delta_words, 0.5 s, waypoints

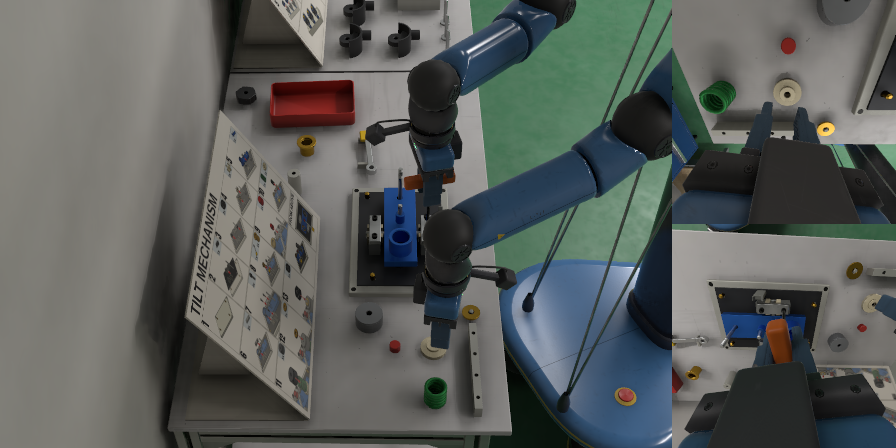R 108 1126 1098, 0 100 0, 19 0 -98, 21. L 118 1229 893, 0 100 0, 22 0 97, 30. Base. Camera 1286, -3 74 68, 100 4 0

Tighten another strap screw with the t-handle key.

R left 1 down 7 cw 31 close 11 L tipaway 0 B500500500
